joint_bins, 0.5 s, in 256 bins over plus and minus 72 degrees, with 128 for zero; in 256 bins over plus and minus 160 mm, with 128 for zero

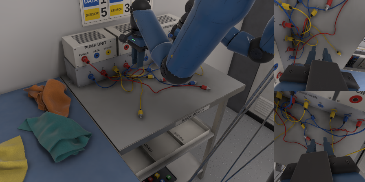R joints -8 12 99 6 -94 -19, 558 -121 135, 27 15 -95, 48 -87 0, 28. L joints -15 21 90 -2 -112 -77, 539 102 146, 0 4 -100, -100 2 0, 26. Torso joints 800. Base. Camera -162 613 629, 65 -48 -59, -58 -82 2

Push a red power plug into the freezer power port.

132 124 115 155 136 57 76 128 128 128 128 128 128 71 128 128 128 128
